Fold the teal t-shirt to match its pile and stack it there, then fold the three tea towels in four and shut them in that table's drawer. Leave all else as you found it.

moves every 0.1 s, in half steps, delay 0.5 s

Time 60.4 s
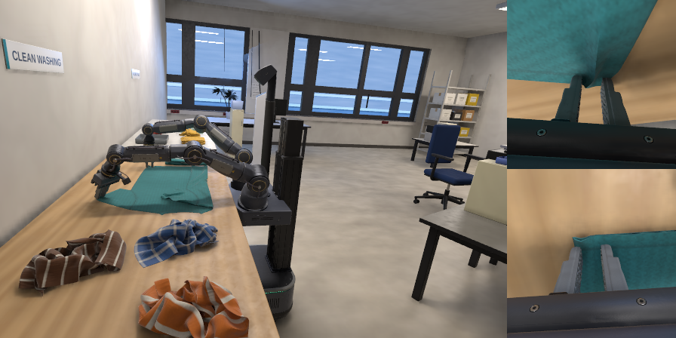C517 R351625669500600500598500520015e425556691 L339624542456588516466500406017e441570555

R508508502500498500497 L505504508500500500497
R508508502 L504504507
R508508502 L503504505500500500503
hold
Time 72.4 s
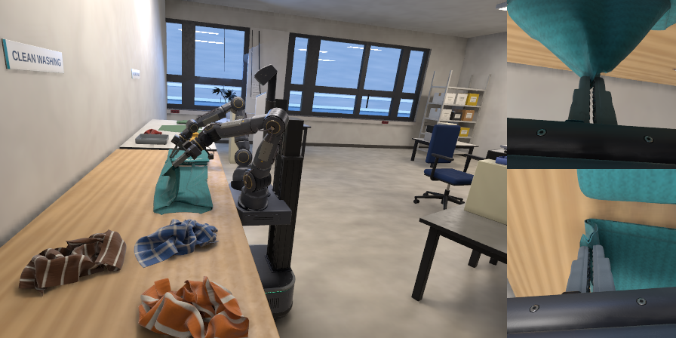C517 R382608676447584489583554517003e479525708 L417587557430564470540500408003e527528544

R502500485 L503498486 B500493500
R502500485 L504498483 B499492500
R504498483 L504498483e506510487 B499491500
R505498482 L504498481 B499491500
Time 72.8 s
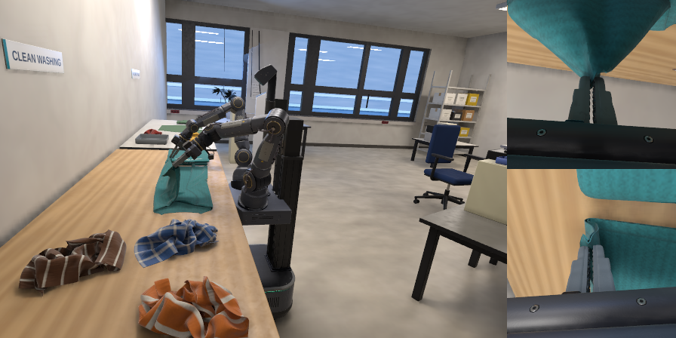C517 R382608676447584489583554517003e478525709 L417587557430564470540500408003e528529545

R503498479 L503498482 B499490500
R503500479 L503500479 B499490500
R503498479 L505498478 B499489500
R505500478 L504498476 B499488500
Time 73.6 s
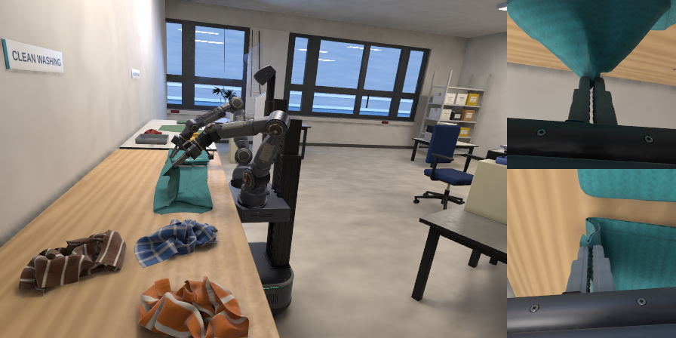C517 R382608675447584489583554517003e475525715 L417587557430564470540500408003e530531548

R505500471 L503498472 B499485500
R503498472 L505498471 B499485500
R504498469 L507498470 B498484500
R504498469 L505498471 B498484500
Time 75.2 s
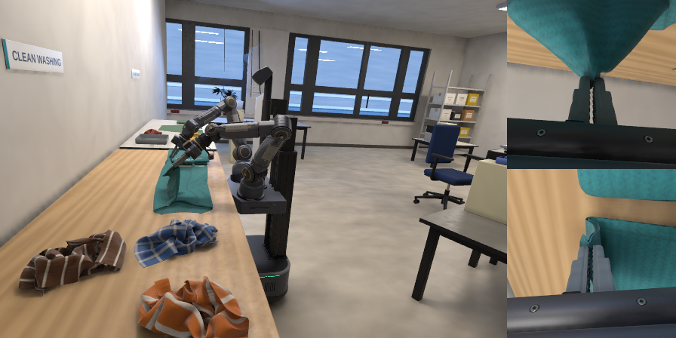C517 R382608675447584489582554517003e463526732 L418587557430564469540500408003e536538567

R503500465 L505498466e503512486 B498482501
R505498463 L503498465e504510491 B498482500
R505498463 L503498465e502512489 B498481500
R505498466 L505496466e504512488 B498482500
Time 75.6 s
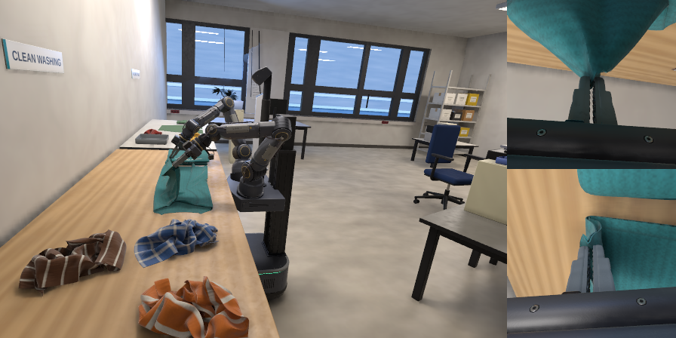C517 R382608675446584489582555517003e458527737 L418587556430564469540500408003e537540573

R505498466 L506496468e504510488 B498483501
R506500465 L506500465e501512487 B498483500
R505500466 L505500466e501514487 B498482500
R504498469 L504496469e501514487 B498483500
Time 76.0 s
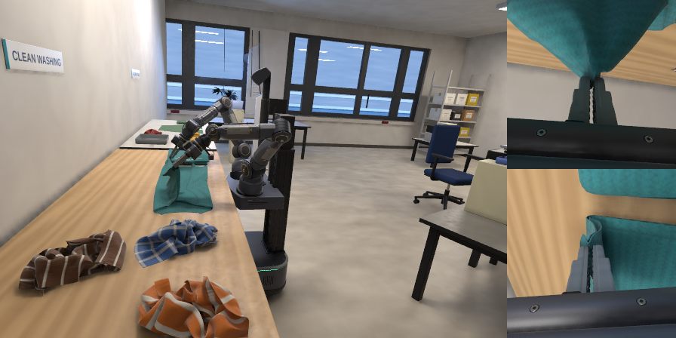C517 R382608674446584489582555517003e454527740 L417587556430564470540500408003e537543577

R504498469 L504496469e501512487 B498483500
R506498468 L505498466e501512487 B498483500
R505500471 L504498469e500512488 B499483500
R504500469 L505498471e499514487 B499484501
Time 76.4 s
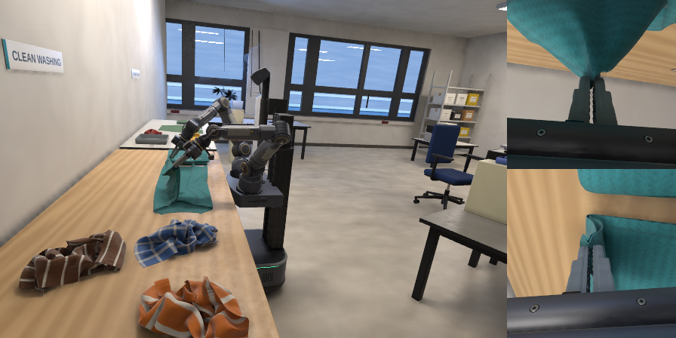C517 R383609674446584489582555517003e450528743 L418587556430564469540500408003e537545582

R502498470 L505498471e500514488 B498485500
R505498471 L505498471e499514487 B498485500
R504496473 L504496473e497514488 B498485500
R503498475 L503498475e498512489 B499486501
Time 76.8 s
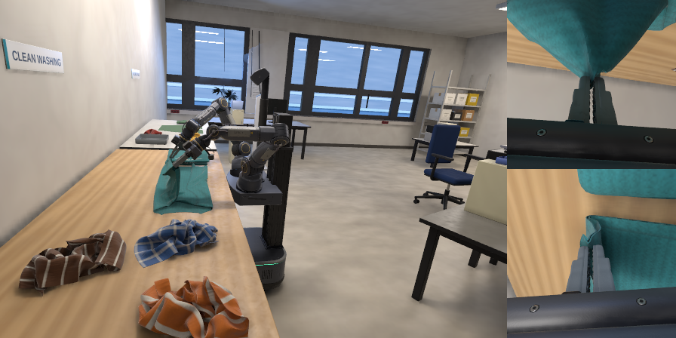C517 R383609674447584489582555517003e447529745 L418587556430564469540500408003e536548586

R503500475 L504498473e498512489 B499486500
R505500475 L504496476e498512489 B499487500
R503498479 L503496479e498512489 B498487500
R505498478 L505498478e496510490 B498488500
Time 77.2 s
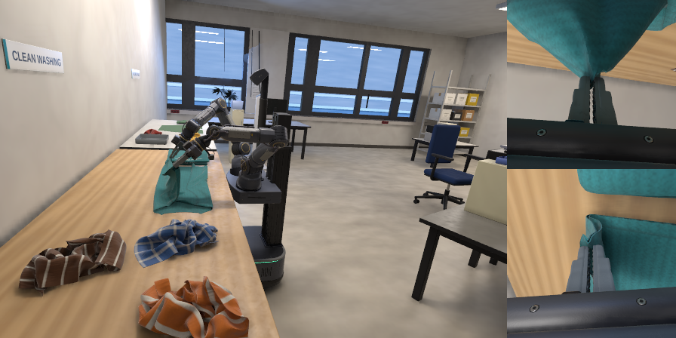C517 R383608674446584489582555517003e444531747 L418587556430564469540500408003e536552591

R503498479 L503498479e496510490 B499489500
R502498480 L503498482e496510490 B499490500
R503498482 L503498482e497508492 B499490500
R505498482 L505496482e498508494 B499490500
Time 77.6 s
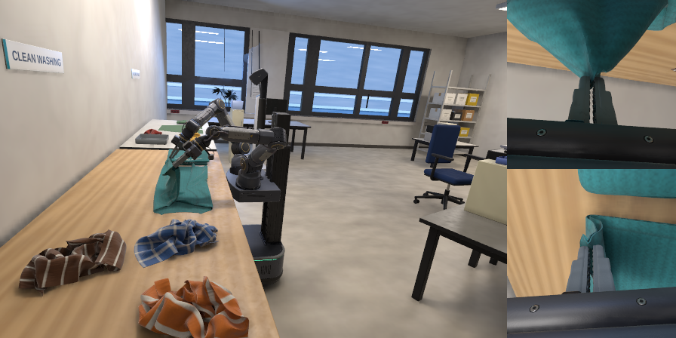C517 R382609674446584489582555517003e442532748 L418587556430564469540500408003e535554594

R503498486 L503496486e496508493 B499491500
R501500487 L503498486e496508493 B499492500
R502498489 L502498489e497506495 B499493500
R502498489 L502498489e497506495 B500494500
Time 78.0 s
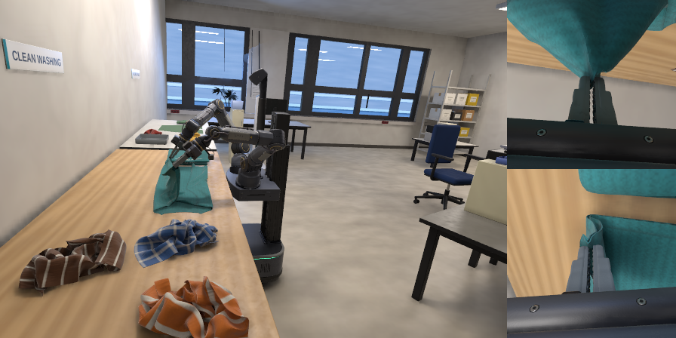C517 R382608674447584489582555517003e441533749 L418587556430564469540500408003e534556596

R504498491 L502496492e497506495 B500494500
R502498492 L502498492e498504497 B500495501
R502498496 L503496493e498504497 B499496501
R502498496 Le498504497 B499497500
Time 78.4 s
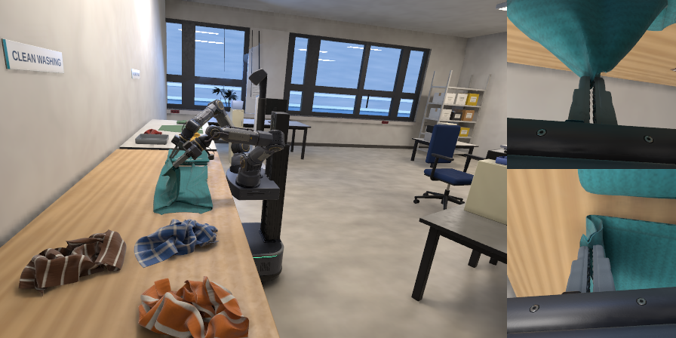C517 R382608674446584489582555517003e440534750 L418587556430564469540500408003e533558599

R502500496 L502498496 B500497499
hold
R500500500
R503498501
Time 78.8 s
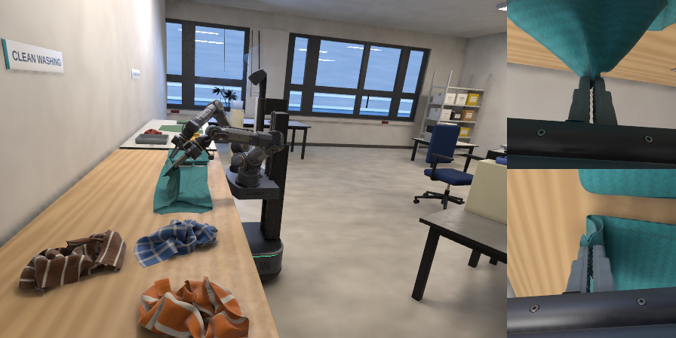C517 R382608674446584489582555517003e439534751 L418587556430564469540500409003e532559600

hold
L501496502500502500500
hold
hold
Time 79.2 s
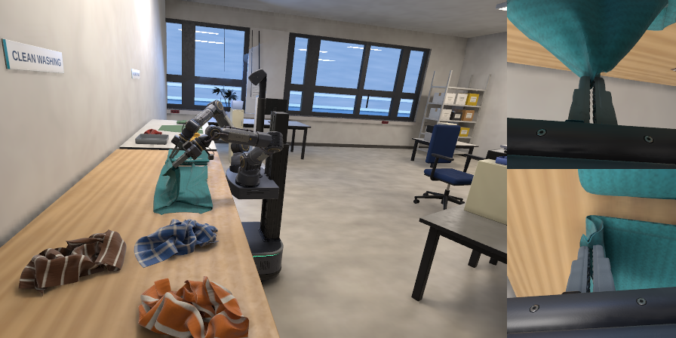C517 R382609674446584489582555517003e439535751 L417587556430564469540500408003e532560601

L502498503
hold
hold
hold
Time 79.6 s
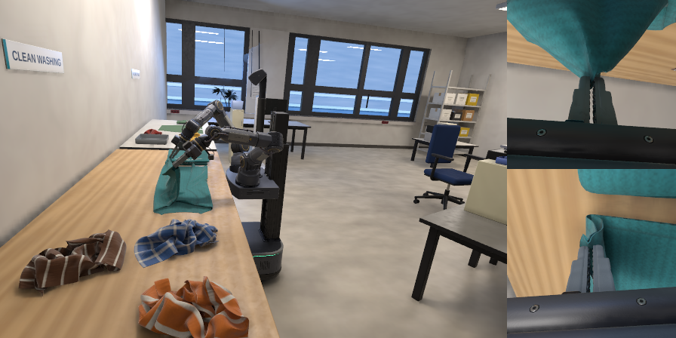C517 R382608674446584489582555517003e439535751 L418587556430564470539500408003e532560601

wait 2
R504502502 L511504502498498501500
R508504505499500503500 L522514505499494503500
R513508506 L530524507499492503500
R514510507498500504500 L537530510498490504500
R514514507498502504500 L541532509498490504500
R516514506499502506500 L543532508498488504500
R517512504 L540536507498490504500
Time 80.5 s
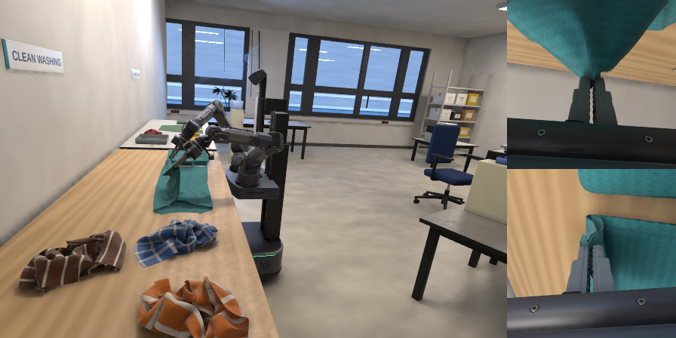C517 R383609674446584489582555517003e439535751 L419588556430564469540500408003e534560602

R515512505499500503500 L538538507498490504500
R513514506499500503500 L537538505499490503500e521490522
R513516506499500503500 L537538505500490500500e518488521
R514516503499500503500 L538540507500490500500e512484523
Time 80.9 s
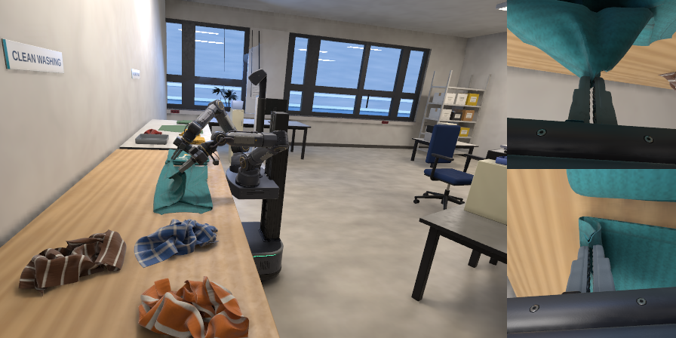C517 R385611675444582488581557516003e440534751 L425594557430562464546500411003e540558605

R514516503499500503500 L534540509498490501500
R515516505499500503500 L534542509498492501500
R515518505499500503500 L534540509498492501500
R512514504 L526530507500494500500
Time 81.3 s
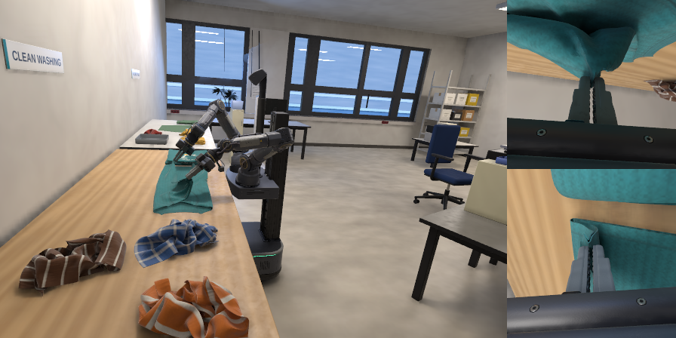C517 R388614676442581489579559516003e442533750 L433602558432560458552500415003e545556611

R508510502 L518520505500494500500
R504502502498500501500 L509510504
hold
hold
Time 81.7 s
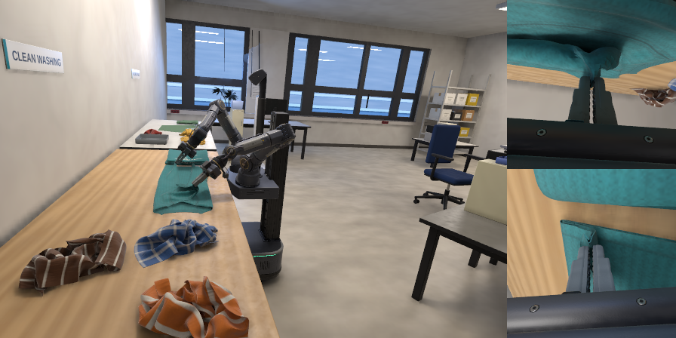C517 R390618676441580488578561516003e443533749 L440611559434559453558500418003e547551617

hold
hold
hold
R500500504 L501496502
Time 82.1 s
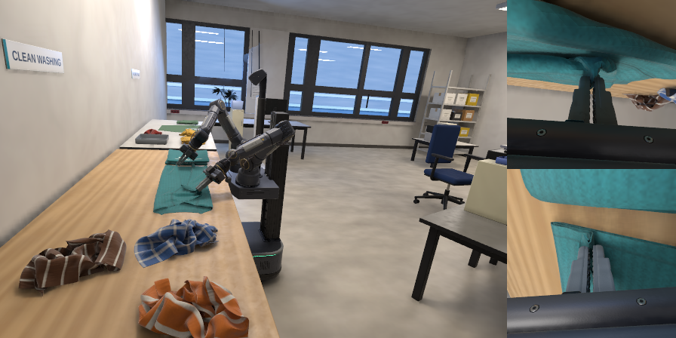C517 R392620676440579488577561515003e443533748 L444616560436559451561500421003e546548619

hold
hold
hold
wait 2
L508498505
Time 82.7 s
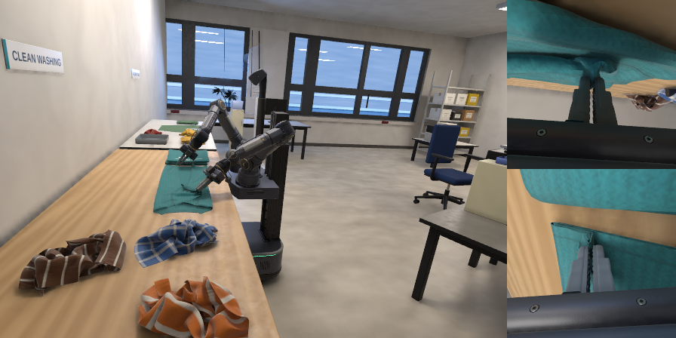C517 R392621677440579488577561515003e443533749 L444616560436559451561500421003e546548619

L516498506
R502498503 L523498509
R504498502 L525498510
L520498509
L515500505
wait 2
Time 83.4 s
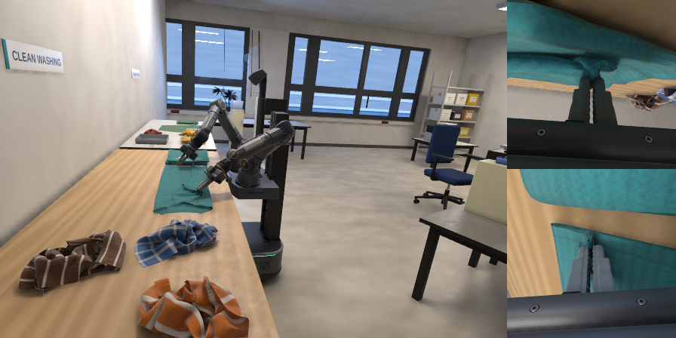C517 R392620677440579488577561515003e443533749 L445616561436559451561500421003e547548620

hold
R498496504500500500510 L501496502500500500514
R494492502500500500523 L504496502500500500525
R491490501 L504494502
